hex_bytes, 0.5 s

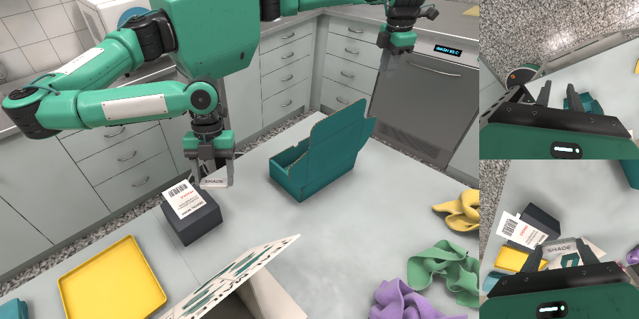R -109 480 444, -3 96 -28, 100 0 -9, 69. L 400 404 770, 0 100 0, 6 0 -100, 32. Camera 625, -7 68 73, 100 10 0

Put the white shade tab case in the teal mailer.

B00C8F73870F8144F16D28037FE801800800800B57
